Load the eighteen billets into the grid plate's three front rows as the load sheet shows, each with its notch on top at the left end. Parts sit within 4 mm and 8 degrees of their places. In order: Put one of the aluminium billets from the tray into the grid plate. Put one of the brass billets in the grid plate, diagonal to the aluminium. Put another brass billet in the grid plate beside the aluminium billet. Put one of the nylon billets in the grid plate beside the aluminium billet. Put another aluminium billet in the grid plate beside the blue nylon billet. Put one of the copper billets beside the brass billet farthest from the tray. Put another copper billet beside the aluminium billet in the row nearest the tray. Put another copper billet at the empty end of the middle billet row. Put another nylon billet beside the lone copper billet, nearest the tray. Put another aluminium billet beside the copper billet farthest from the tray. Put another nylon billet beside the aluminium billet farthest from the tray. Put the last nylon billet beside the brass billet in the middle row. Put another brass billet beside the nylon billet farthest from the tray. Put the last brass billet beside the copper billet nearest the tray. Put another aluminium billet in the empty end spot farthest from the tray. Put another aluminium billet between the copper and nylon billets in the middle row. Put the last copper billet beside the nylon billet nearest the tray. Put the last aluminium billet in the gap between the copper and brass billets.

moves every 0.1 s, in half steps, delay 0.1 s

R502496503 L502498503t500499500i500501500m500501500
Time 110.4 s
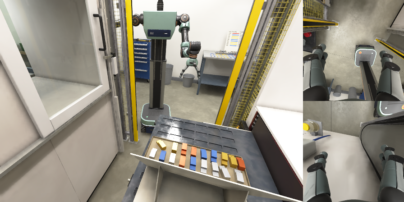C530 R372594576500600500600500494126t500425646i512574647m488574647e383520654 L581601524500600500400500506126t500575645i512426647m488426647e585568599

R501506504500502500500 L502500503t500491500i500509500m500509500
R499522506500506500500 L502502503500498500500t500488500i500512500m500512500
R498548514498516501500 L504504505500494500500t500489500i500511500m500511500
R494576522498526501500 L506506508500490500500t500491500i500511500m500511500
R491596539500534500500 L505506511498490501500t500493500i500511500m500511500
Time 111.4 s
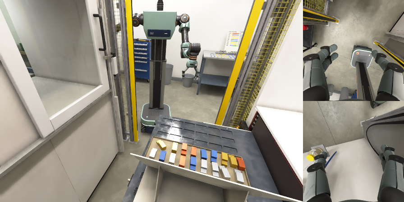C530 R370632597500600500584500445126t500425646i512574647m488574647e388534664 L582605527500600500400500491079t500552646i512456647m488456647e586571603

R528568599500544500500 L508510511500486500500t500491500i500512500m500512500
R536558600500542500500 L505510511500488500500t500491500i500512500m500512500
R550550602500542500500 L505510511500488500500t500491500i500512500m500512500
R565540599500540500500 L508510511500488500500t500491500i500506500m500506500
R581524590500536500500 L508510511500488500500t500489500i500506500m500506500
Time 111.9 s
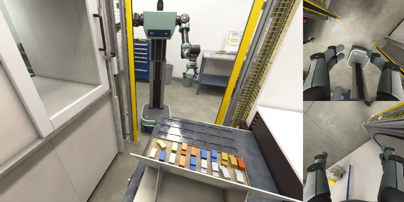C530 R384649626500600500553500415126t500425646i512574647m488574647e389529676 L584609530500600500403500478049t500538646i512472647m488472647e587573606

R600512578500534500500 L508510514500488500500t500488500
R615496559502528499500 L508508514498488501500t500498499i500502499m500502499
R627482538502520499500 L508506514498488501500t500492498i500508498m500508498
R632470518500512500500 L505504514500488500500t500495500i500501500m500501500
R629462497 L505506514500488500500t500492498i500504499m500504499
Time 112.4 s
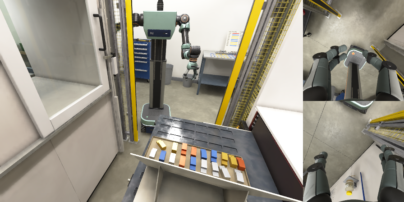C530 R413647637500600500536500407126t500425646i512574647m488574647e394529688 L585611533500600500405500468032t500527645i512479646m488479646e589574609

R620460481500500500500 L504506512500488500500t500487497i500508498m500508498
R607460474502496499500 L505504511500488500500t500499500i500498500m500498500
R596462469502494499500 L505504511500488500500i500496501m500496501
R586466469500494500500 L504504509500490500500t500506502
R580466467500492500500 L503504508500490500500
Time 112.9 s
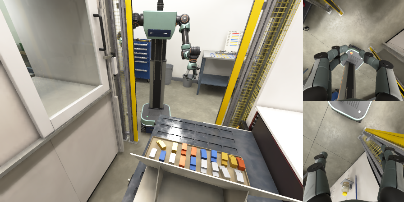C530 R442636630500600500539500408126t500425646i512574647m488574647e423553703 L586612536500600500410500457030t500524645i512477646m488477646e590576612

R574468468500492500500 L503502508500492500500
R571468468500492500500 L503502508500492500500
R568468468500492500500 L504502509500492500500
R558474470500494500500 L503502508500492500500
R542482479500496500500 L502502506
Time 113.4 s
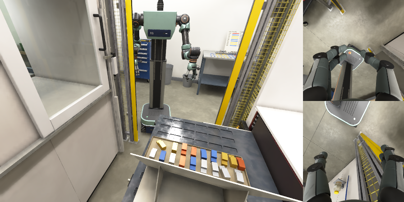C530 R460628621500600500546500411126t500425646i512574647m488574647e466569700 L587613537500600500413500450032t500525645i512476646m488476646e591576614

R525488489500496500500 L499500506500498500500
R509494496 L498498504
hold
hold
hold
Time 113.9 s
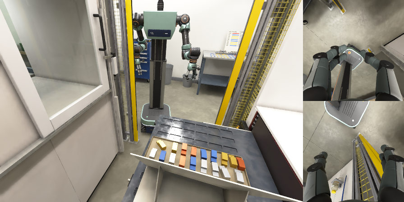C530 R464626619500600500547500412126t500425646i512574647m488574647e476569698 L587614538500600500414500449032t500525645i512476646m488476646e591576614

hold
hold
L500496503
R498498504
hold
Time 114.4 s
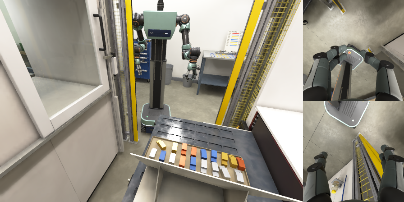C530 R464626619500600500547500412126t500425646i512574647m488574647e476569698 L587613538500600500414500449032t500525645i512476646m488476646e591576614

hold
hold
B501502498
B504508494
B509516487
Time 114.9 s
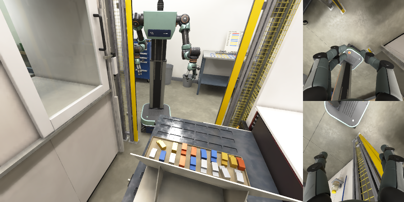C530 R464626619500600499546499411126t500425646i512574647m488574647e477569698 L587613536501600500413500451032t500525645i512476646m488476646e592576613

B513525479
B518533472
B522540467
B526546462
B528551458
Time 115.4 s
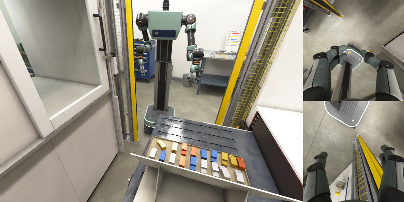C530 R477626614500600499536500407126t500425646i512574647m488574647e499569690 L590613518500600500408500460032t500525645i512476646m488476646e603576593

R502500499 B530554454
B532556452
B534558450
B534559450
B532557451
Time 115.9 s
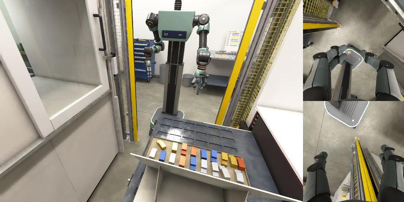C530 R500626600500600500517500401126t500425646i512574647m488574647e533569673 L591614484500600500402500479032t500525645i512476646m488476646e617576559

B531555453
B530552455
B527547460
B523543464
B519536470
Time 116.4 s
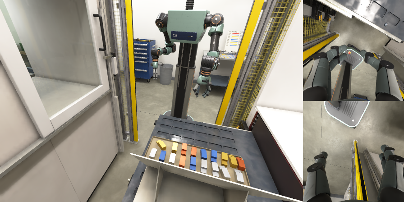C530 R514626587500600500501500400126t500425646i512574647m488574647e559569653 L586614458500600500400500495032t500525645i512476646m488476646e624576526

B516529476
B511520483
B506512490
B503504495
B507500496
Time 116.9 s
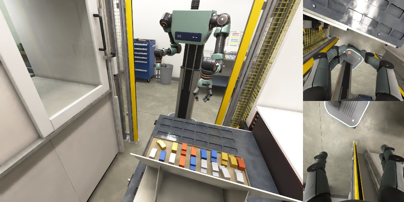C530 R518626583499600500497500400126t500425646i512574647m488574647e568569646 L584614450500600500400500500032t500525645i512476646m488476646e625577515

B516500492
B528502486
B538503481
B547503476
B553503473
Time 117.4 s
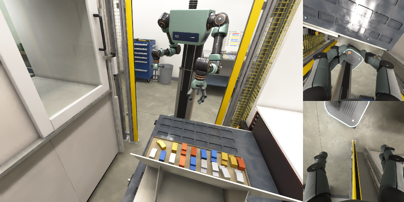C530 R509626573499600500491500400126t500425646i512574647m488574647e562569632 L567613437500600500400500506032t500525645i512476646m488476646e612576499

B558503470
B562502467
B565502466
B564503467
B563503467
